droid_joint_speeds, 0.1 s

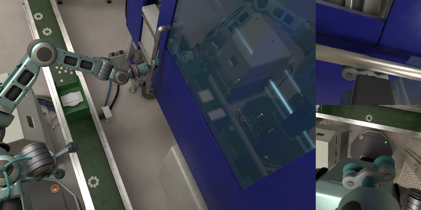R joints 165 18 88 104 77 -68 165, 277 -37 786, 10 14 -99, 42 -90 -9, 40. L joints 122 33 28 82 -9 40 43, 814 334 600, 100 4 0, 0 0 100, 40. Torso joints 514. Camera 355 -349 1723, 29 38 -88, 91 -39 13

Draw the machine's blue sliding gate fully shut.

[0.00, 0.01, 0.00, 0.01, 0.00, 0.00, 0.00, 0.00, 0.00, 0.23, -0.18, -0.28, -0.12, -0.28, -0.04, 0.00, 0.000]
